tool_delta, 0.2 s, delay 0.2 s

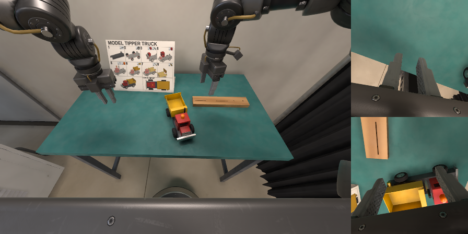R 139 325 430, 0 100 0, 27 0 -96, 80. L -270 332 348, 0 100 0, 99 0 17, 24. Base. Head 0 52. Camera 534, 0 79 62, 100 0 0

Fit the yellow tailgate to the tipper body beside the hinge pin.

R509507498500500500500 L500500500 B500500500
